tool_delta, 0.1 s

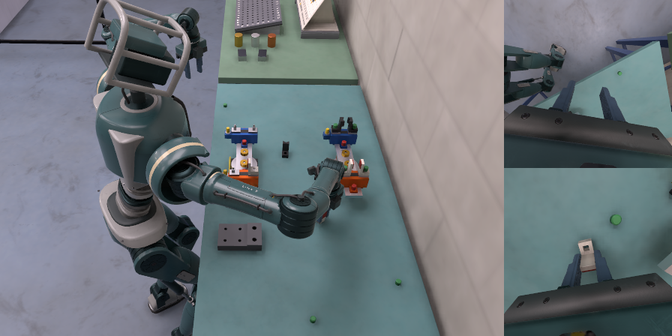R 244 1079 872, 0 100 0, 74 0 68, 23. L -205 880 1395, 1 100 0, 68 0 73, 47. Base. Camera 1110, 1 70 71, 100 -2 0

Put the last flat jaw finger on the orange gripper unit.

R500500496500500500477 B500500500
